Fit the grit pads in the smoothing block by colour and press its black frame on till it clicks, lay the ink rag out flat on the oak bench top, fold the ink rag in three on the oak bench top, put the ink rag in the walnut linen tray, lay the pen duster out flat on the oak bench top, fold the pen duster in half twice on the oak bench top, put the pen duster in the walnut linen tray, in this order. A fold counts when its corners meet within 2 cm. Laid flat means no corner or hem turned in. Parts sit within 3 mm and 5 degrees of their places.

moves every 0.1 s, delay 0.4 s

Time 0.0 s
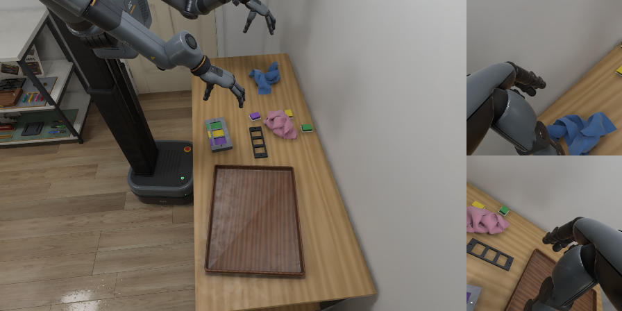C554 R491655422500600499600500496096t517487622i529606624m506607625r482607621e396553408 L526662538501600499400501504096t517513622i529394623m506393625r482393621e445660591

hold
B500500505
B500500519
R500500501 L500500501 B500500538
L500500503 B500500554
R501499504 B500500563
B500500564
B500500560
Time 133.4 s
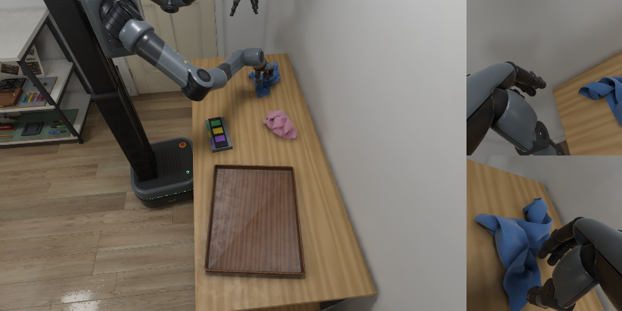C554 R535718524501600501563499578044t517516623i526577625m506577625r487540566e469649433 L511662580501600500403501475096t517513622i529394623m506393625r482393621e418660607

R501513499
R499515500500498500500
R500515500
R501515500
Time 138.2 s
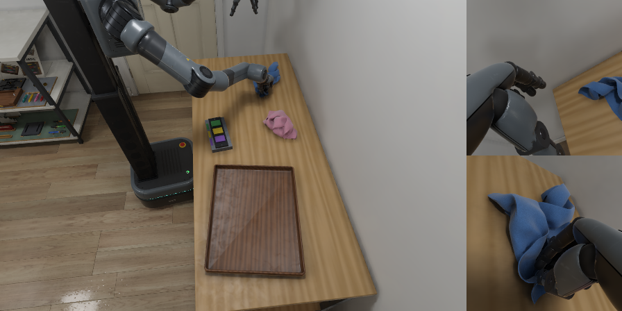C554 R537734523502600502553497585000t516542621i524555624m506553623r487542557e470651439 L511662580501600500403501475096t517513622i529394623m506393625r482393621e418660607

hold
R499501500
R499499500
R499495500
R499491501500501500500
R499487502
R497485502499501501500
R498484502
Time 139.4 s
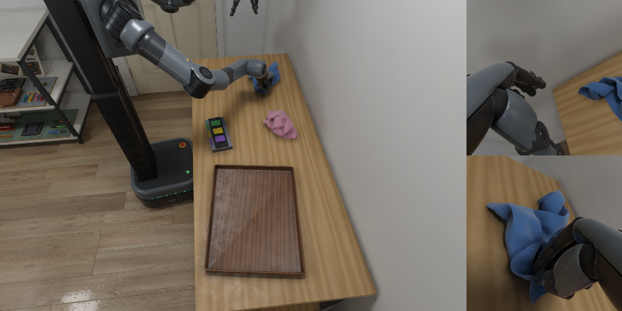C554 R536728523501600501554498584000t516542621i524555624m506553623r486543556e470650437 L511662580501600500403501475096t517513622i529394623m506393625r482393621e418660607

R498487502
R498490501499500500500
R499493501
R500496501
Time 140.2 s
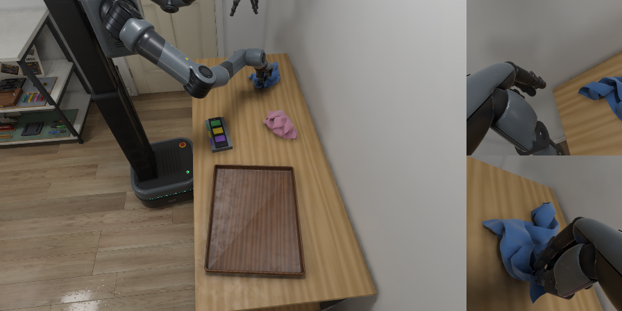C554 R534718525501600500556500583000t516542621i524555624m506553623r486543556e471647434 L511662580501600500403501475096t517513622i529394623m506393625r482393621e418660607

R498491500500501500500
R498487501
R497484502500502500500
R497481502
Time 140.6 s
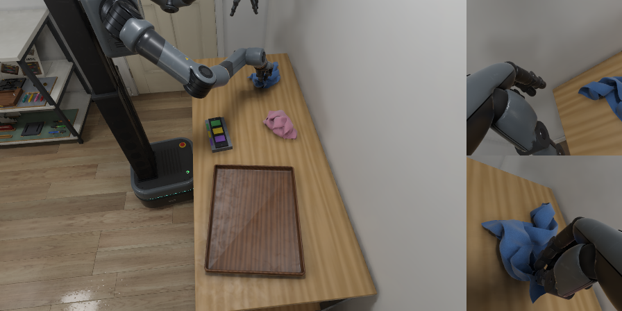C554 R534717525501600500556500583000t516542621i524555624m506553623r486543556e471647433 L511662580501600500403501475096t517513622i529394623m506393625r482393621e418660607

R496478502500502501500e503491494
R496475502500503501500
R495471502500503500500
R495468501500503500500
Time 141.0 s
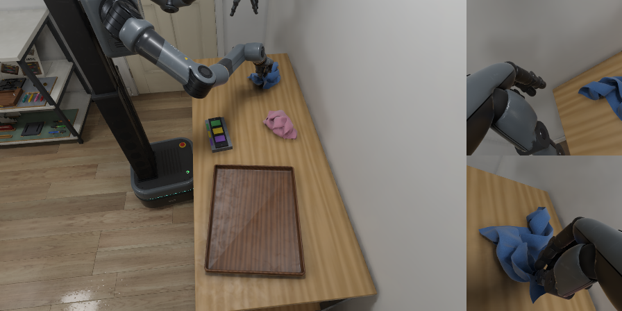C554 R533711525501600500558500581000t516542621i524555624m506553623r486543556e471645432 L511662580501600500403501475096t517513622i529394623m506393625r482393621e418660607

R494467501500503500500
R494467501500503500500
R494467501500503500500
R495466500500503500500
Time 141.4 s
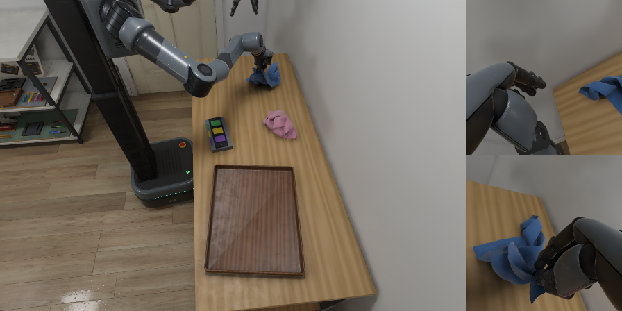C554 R532699526501600500561500579000t516542621i524555624m506553623r486543556e472642429 L511662580501600500403501475096t517513622i529394623m506393625r482393621e418660607

R495467500500503501500e505484496
R494467500499504501500
R494466500499504500500
R494467499500503500500
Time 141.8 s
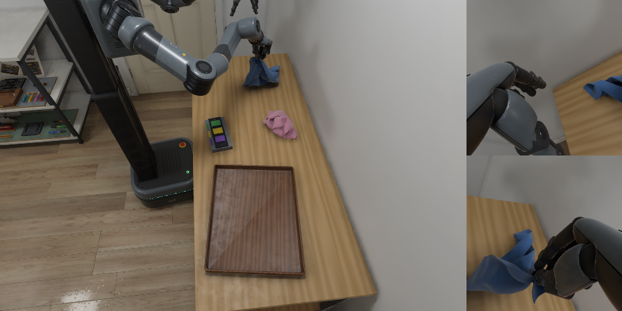C554 R529685526501600500565499576000t516542621i524555624m506553623r486543556e472637426 L511662580501600500403501475096t517513622i529394623m506393625r482393621e418660607

R494468498500503500500
R494468498500503500500
R495468498500504500500
R494467498500504501500
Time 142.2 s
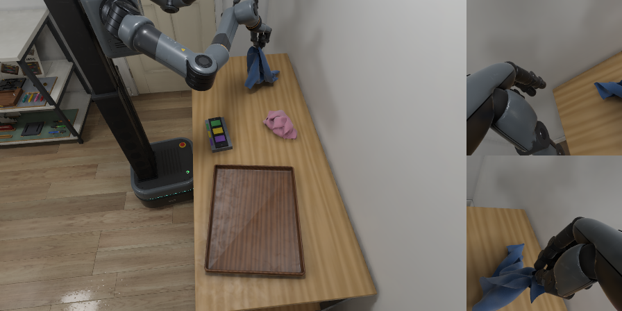C554 R527671526501600499569500572000t516542621i524555624m506553623r486543556e474631425 L511662580501600500403501475096t517513622i529394623m506393625r482393621e418660607

R494467496500504501500
R493468496500503500500
R493471496500503500500
R494473496500503500500
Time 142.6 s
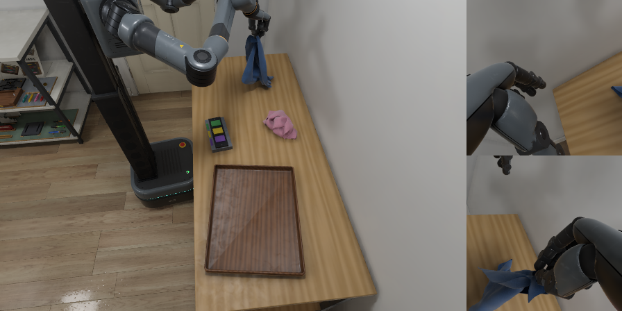C554 R524657525501600500573500568000t516542621i524555624m506553623r486543556e475626424 L511662580501600500403501475096t517513622i529394623m506393625r482393621e418660607

R496477497499503500500
R497479498e502487500
R497483498500501500500
R497486497500502500500
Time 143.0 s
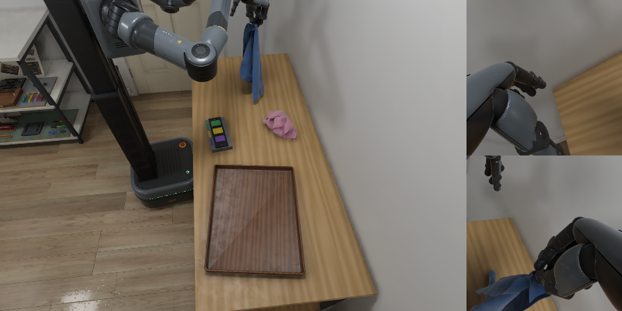C554 R521644523500600500576500565000t516542621i524555624m506553623r486543556e476621423 L511662580501600500403501475096t517513622i529394623m506393625r482393621e418660607

R498490498
R499492499
hold
hold
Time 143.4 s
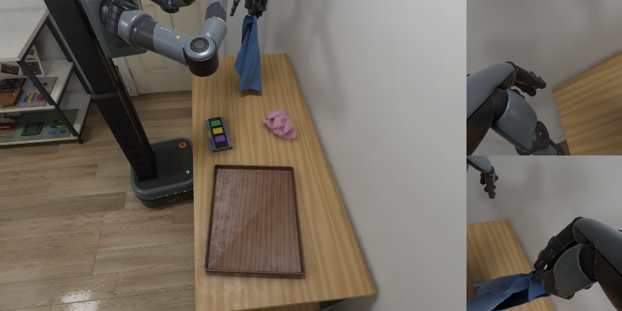C554 R520635522501600499578500562000t516542621i524555624m506552623r486543556e477616423 L511662580501600500403501475096t517513622i529394623m506393625r482393621e418660607

hold
hold
R499499500
hold
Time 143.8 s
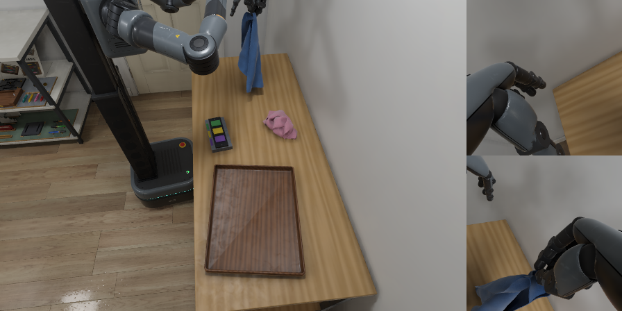C554 R519633521501600499579500562000t516542621i524555624m506552623r486543556e477615423 L511662580501600500403501475096t517513622i529394623m506393625r482393621e418660607

hold
R500500500
hold
hold
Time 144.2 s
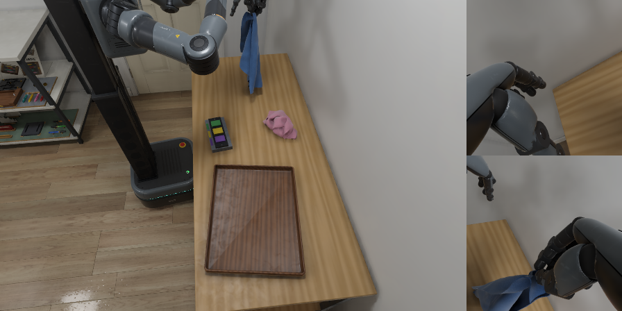C554 R519633521501600499579500562000t516542621i524555624m506552623r486543556e477615423 L511662580501600500403501475096t517513622i529394623m506393625r482393621e418660607

hold
hold
hold
hold
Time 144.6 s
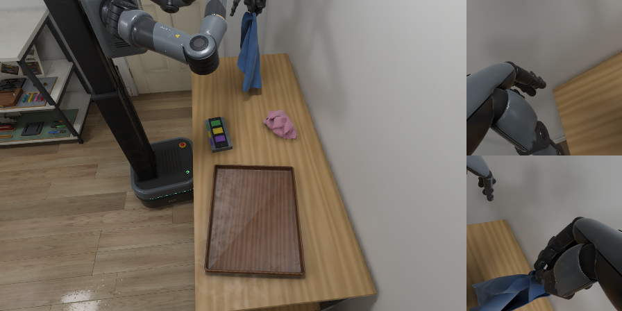C554 R519633521501600499579500562000t516542621i524555624m506552623r486543556e477615423 L511662580501600500403501475096t517513622i529394623m506393625r482393621e418660607

hold
hold
hold
hold
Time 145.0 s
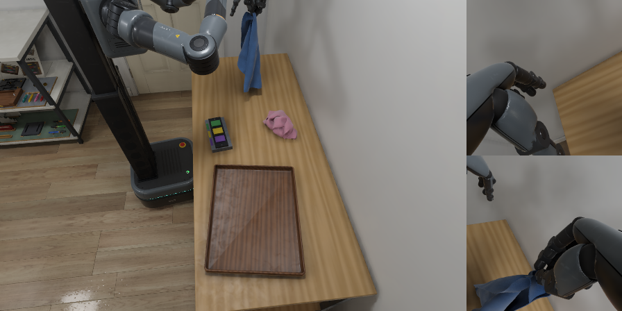C554 R519633521501600499579500562000t516542621i524555624m506552623r486543556e477615423 L511662580501600500403501475096t517513622i529394623m506393625r482393621e418660607

hold
hold
hold
hold
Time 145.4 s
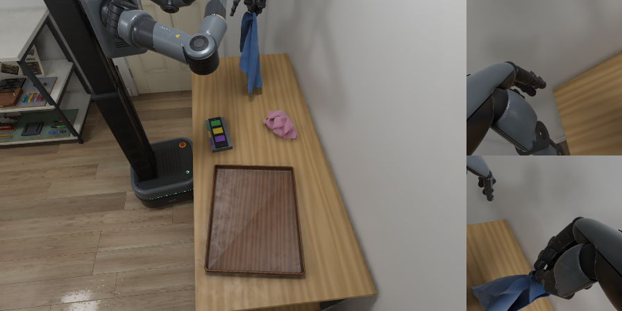C554 R519633521501600499579500562000t516542621i524555624m506552623r486543556e477615423 L511662580501600500403501475096t517513622i529394623m506393625r482393621e418660607

hold
hold
hold
hold
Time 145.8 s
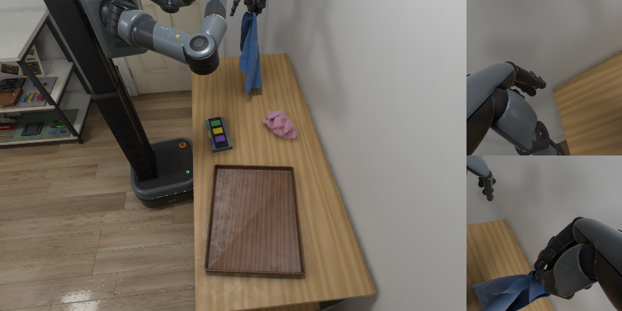C554 R519633521501600499579500562000t516542621i524555624m506552623r486543556e477615423 L511662580501600500403501475096t517513622i529394623m506393625r482393621e418660607

hold
hold
hold
hold
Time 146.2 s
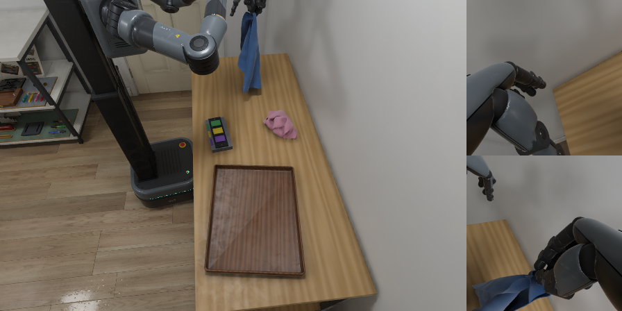C554 R519633521501600499579500562000t516542621i524555624m506552623r486543556e477615423 L511662580501600500403501475096t517513622i529394623m506393625r482393621e418660607

hold
hold
hold
hold
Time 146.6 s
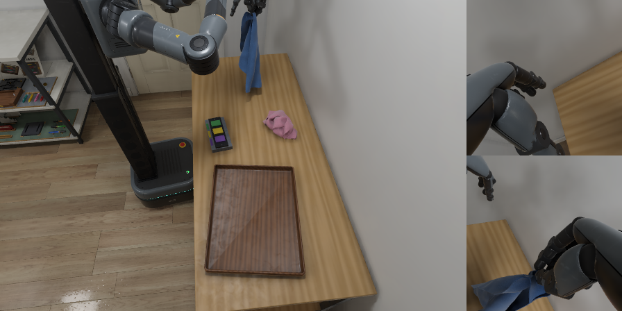C554 R519633521501600499579500562000t516542621i524555624m506552623r486543556e477615423 L511662580501600500403501475096t517513622i529394623m506393625r482393621e418660607

hold
hold
hold
hold
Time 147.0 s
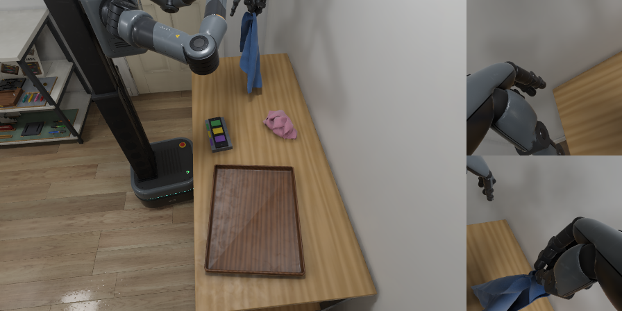C554 R519633521501600499579500562000t516542621i524555624m506552623r486543556e477615423 L511662580501600500403501475096t517513622i529394623m506393625r482393621e418660607

hold
hold
hold
hold
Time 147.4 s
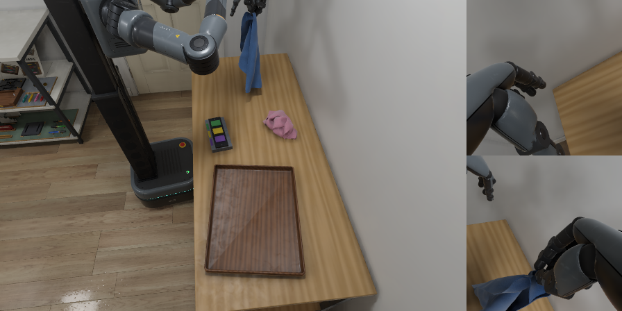C554 R519633521501600499579500562000t516542621i524555624m506552623r486543556e477615423 L511662580501600500403501475096t517513622i529394623m506393625r482393621e418660607

hold
hold
hold
hold
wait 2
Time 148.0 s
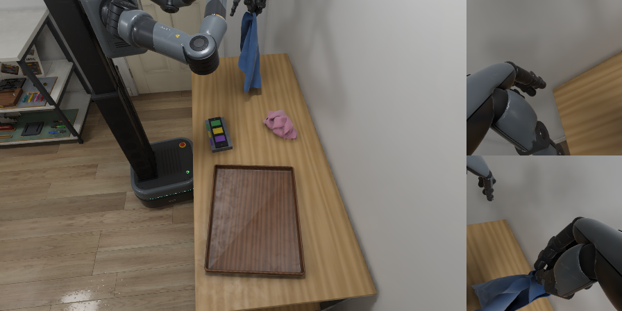C554 R519633521501600499579500562000t516542621i524555624m506552623r486543556e477615423 L511662580501600500403501475096t517513622i529394623m506393625r482393621e418660607

hold
hold
hold
hold
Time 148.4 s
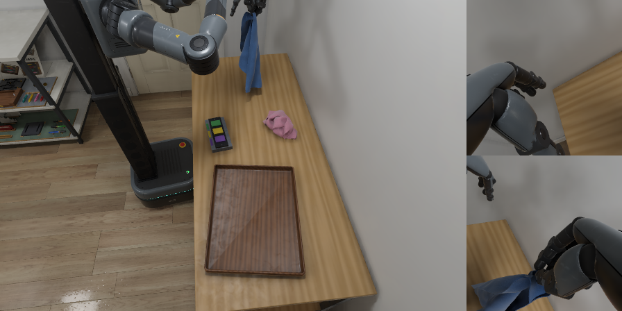C554 R519633521501600499579500562000t516542621i524555624m506552623r486543556e477615423 L511662580501600500403501475096t517513622i529394623m506393625r482393621e418660607

hold
Lr500504501
Lr502523500
Lr505557482
Lr504559456
Lr502538451
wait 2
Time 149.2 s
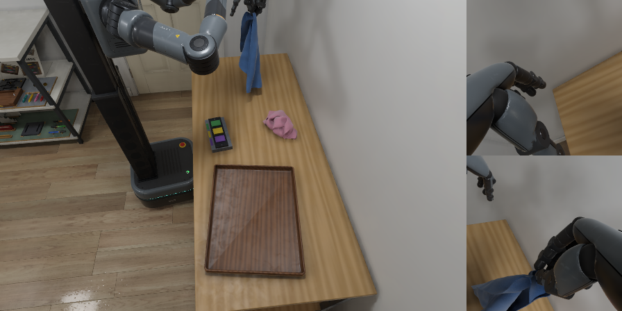C554 R519633521501600499579500562000t516542621i524555624m506552623r486543556e477615423 L511662580501600500403501475096t517513622i529394623m506393625r483401622e418660607

Lr500500494
hold
Lr500500497
Lt500498501i500502501m500502500
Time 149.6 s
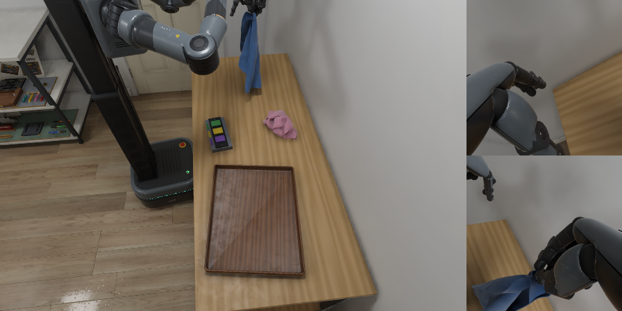C554 R519633521501600499579500562000t516542621i524555624m506552623r486543556e477615423 L511662580501600500403501475096t517513622i529394623m506393625r487460573e418660607

L499500499499499499500t500493502i499507501m500508500
L498501498498498498500t500489502i499511501m500512500
L497501496497498497500t500489501i499512500m500512500
L496501495496497496500t500488500i499511500m500512500
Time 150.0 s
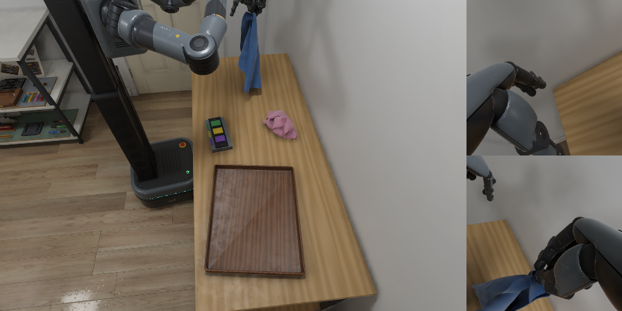C554 R519633521501600499579500562000t516542621i524555624m506552623r486543556e477615423 L511662580501600500403501475096t517513622i529394624m506393625r487460567e418660607

L494502493494496495500t500490500i499512500m500512500
L494503491493495494500t500490500i500505500m500511500
L493504490492494493500t500495500i500505500m500505500
L492505489491493492500t500497500i500504500m500503500
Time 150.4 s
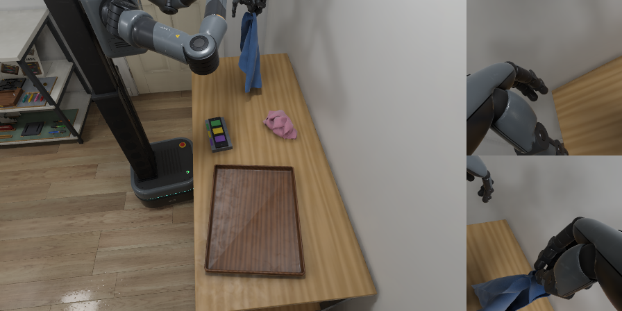C554 R519633521501600499579500562000t516542621i524555624m506552623r486543556e477615423 L510662579505600496404503472078t517501624i528408625m506406625r487460567e416662606

L491506487490492490500t500497500
L490506486489491489500t500499500i500501500
L489506485489491489500t500491499i500504500m500506499r500500498
L489506485488491489500t500501500i500501500m500501500r500500499
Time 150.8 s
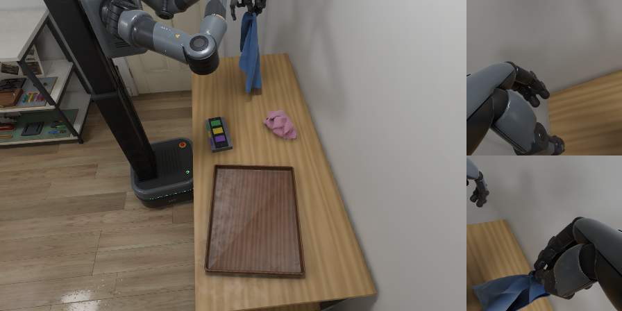C554 R519633521501600499579500562000t516542621i524555624m506552623r486543556e477615423 L508663574515598486407509463058t517491624i527416625m506417625r487460567e411667603

L489507485488491490500t499500500i500499500m500499500
L489507485488490490500t500502500i500498500r500500501
L489507484488490489500
L489507484489491489500
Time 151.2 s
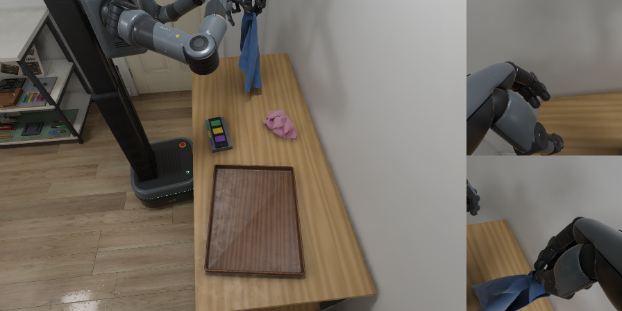C554 R519633521501600499579500562000t516542621i524555624m506553623r486543556e477615423 L505666568533591474415517450049t517486624i527420625m506421624r487460566e400674598

L490507485489491489500
L490508485488491489500e467505475
L490508484488491489500
L489508484488491489500
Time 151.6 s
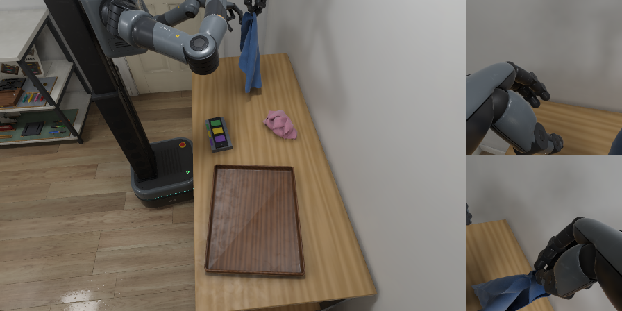C554 R519633521501600499579500562000t516542621i524555624m506553623r486543556e477615423 L501668561551578465427519435052t517487624i527419625m506419624r487460567e387680588

L489508484488490489500e471499476
L490508484488490489500e476497486
L491508484488491488500e480496489
L491508484488491488500e483496491
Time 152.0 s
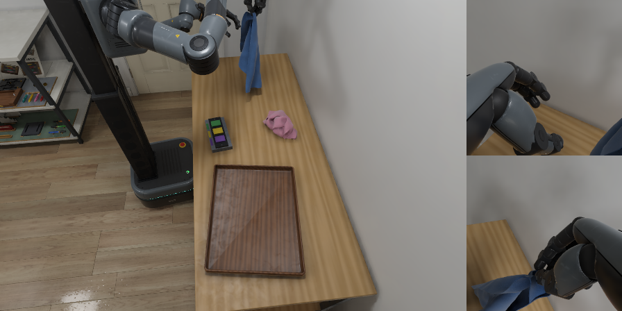C554 R519633521501600499579500562000t516542621i524555624m506553623r486543556e477615423 L497670554568562462440518422052t517487624i527419625m506419624r487460567e373683577

L491507485489492490500e490497497
L492506486490493491500e496499503
L493505488491494492500e501500509
L494504490492494492500e505501511
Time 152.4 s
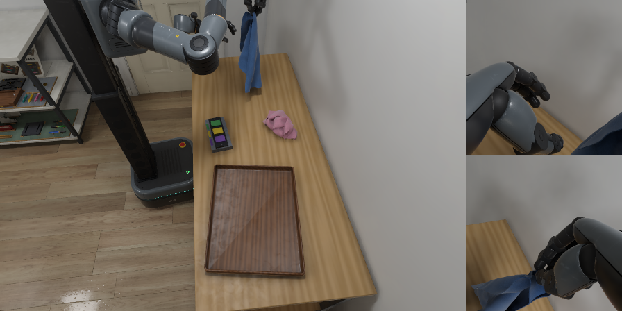C554 R519633521501600499579500562000t516542621i524555624m506553623r486543556e477615423 L494673547583543464455513412052t517487624i527419625m506419624r487460567e362682568

L495504491494495494500
L497503493495496495500
L497502494496497496500
L498501496497498497500
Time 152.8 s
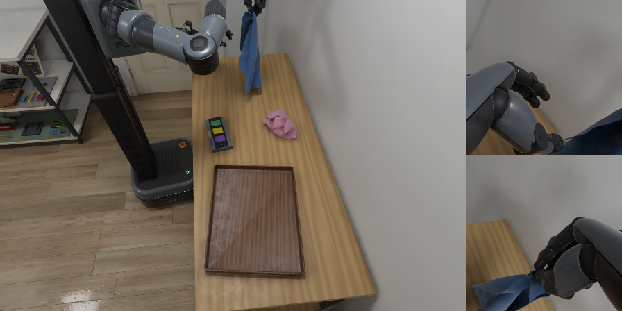C554 R519633521501600499579500562000t516542621i524555624m506553623r486543556e477615423 L491674541591526468465506406052t517487624i527419625m506419624r487460567e360681569

L499501498
hold
hold
hold
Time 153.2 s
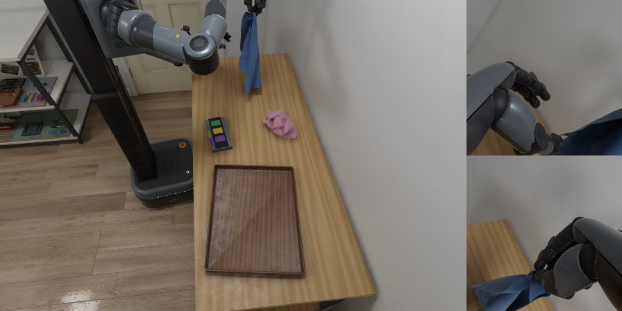C554 R519633521501600499579500562000t516542621i524555624m506553623r486543556e477615423 L490675538594517472471502404052t517487624i527419625m506419624r487460567e361681569

hold
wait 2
L503500498500499500500t500497500i500502500m500502500
L506501496t500496500m500501500
L510501494500498500500t500486498i500506499m500506499r500500498
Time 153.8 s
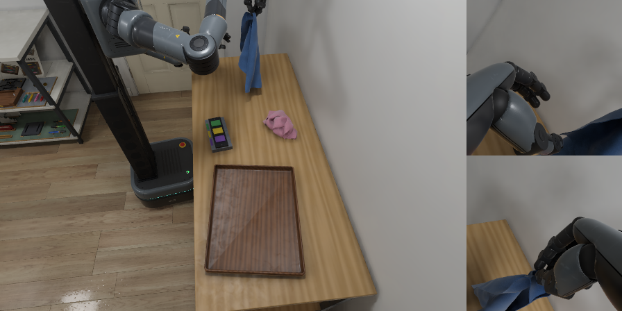C554 R519633521501600499579500562000t516542621i524555624m506553623r486543556e477615423 L490675538595517472472501404052t517487624i527419625m506419624r487460567e361681569

L513501493500497500500t500499500i500501500m500501500r500499500
L516501493500497500500t500491499i500506500m500506500r500500499
L518501493t500505501i500500501m500500501r500500501
L519501493500499500500
L520502495i500498500
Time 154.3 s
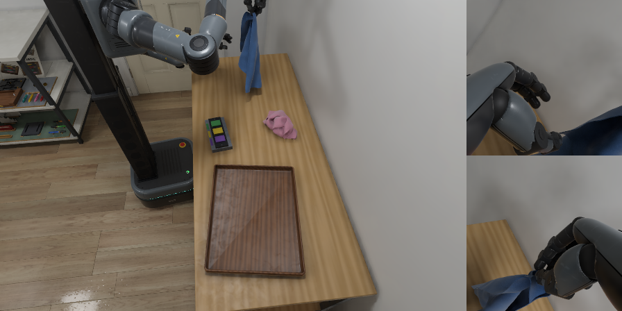C554 R519633521501600499579500562000t516542621i524555624m506553623r486543556e477615423 L492676536595517474473501404044t517482623i526422625m506421624r487460566e364682566

L520503496
L519503496
L518503496
L515503497
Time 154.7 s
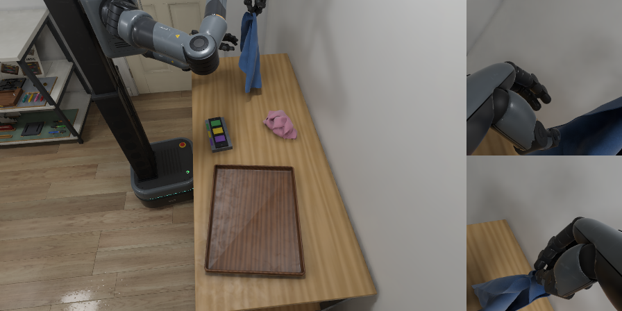C554 R519633521501600499579500562000t516542621i524555624m506553623r486543556e477615423 L500676533596516477476501403041t517481624i526424625m506424625r487460566e372684562

L511502498
L508501499
L504500500
hold
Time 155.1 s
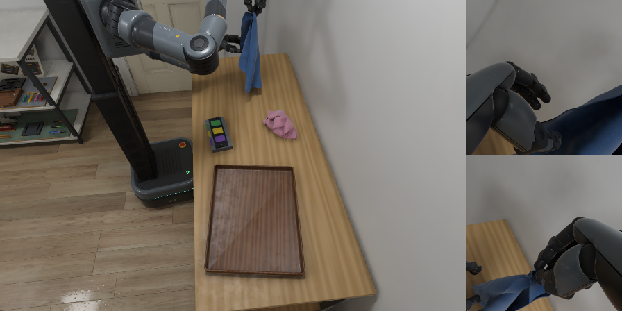C554 R519633521501600499579500562000t516542621i524555624m506553623r486543556e477615423 L508677532596516477477501403044t517483624i526423625m506423625r487460567e380684559

hold
L500500499t500496500i500503500m500503500
L500500498t500494500i500505500m500506500
L500500497i499505500e504500503
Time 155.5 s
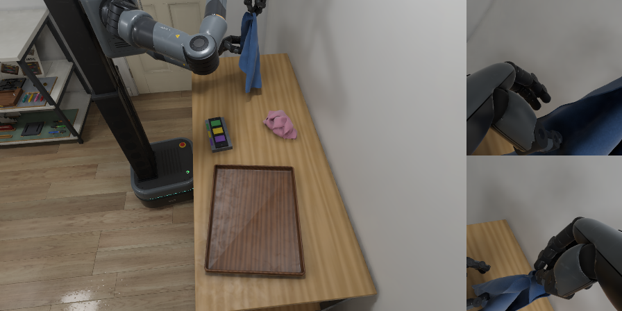C554 R519633521501600499579500562000t516542621i524555624m506553623r486543556e477615423 L512678531596516477477501403044t517483624i526423625m506423625r487460567e383684558

L500499497t500495500i499505500m500506500e506500506
L500500497t500496500i499505500m500506500e507500506
L500500498t500496500i499506500m500506500e506500506
Lt500496500i499506500m500506500
Lt500496500i499506500m500506500
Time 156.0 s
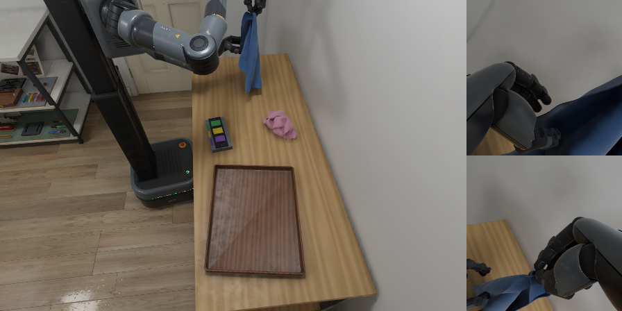C554 R519633521501600499579500562000t516542621i524555624m506553623r486543556e477615423 L512678530596516477477501403034t517478624i526427625m506428625r487460567e384684559

Lt500496500i499506500m500506500
Lt500495500i499506500m500506500
Lt500495500i499506500m500506500
Lt500495500i499506500m500506500
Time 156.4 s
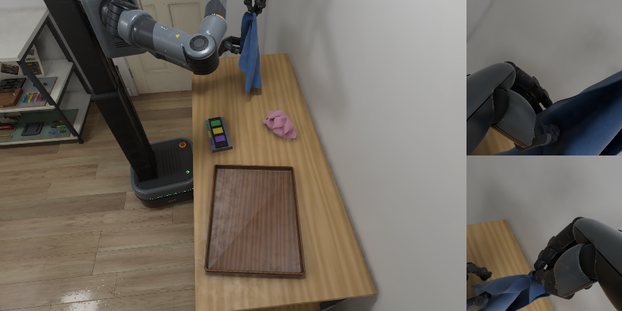C554 R519633521501600499579500562000t516542621i524555624m506553623r486543556e477615423 L512678530596516477477501403023t517474624i525434625m506435625r487460567e386684561

Lt500495500i499507500m500506500
Lt500494500i499507500m500506500
Lt500494500i499507499m500506500
Lt500494499m500505499
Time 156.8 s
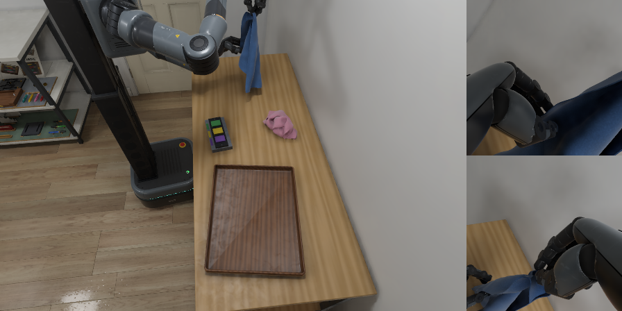C554 R519633521501600499579500562000t516542621i524555624m506553623r486543556e477615423 L512678530596516477477501403010t517468624i525442625m506443625r487460567e386684561

Lt500492499
Lt501489497i499507498m500506497
Lt502477491i499513495m500512493r500500497
Lt504467484i498519491m500517489
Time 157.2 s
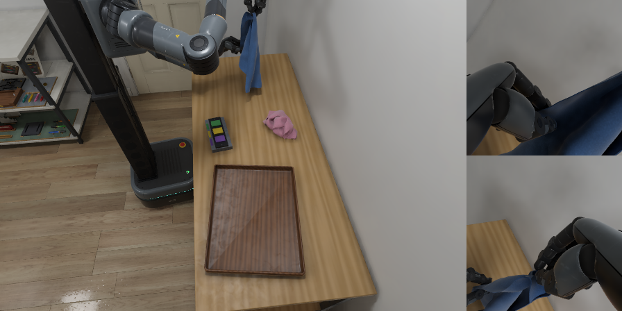C554 R519633521501600499579500562000t516542621i524555624m506553623r486543556e477615423 L512678530596516477477501403000t517464624i524448625m506449626r487460567e386684561

Lt505465483i498519491r500500497
Lr500500497
Lm500515491r500500497
Lr500500497
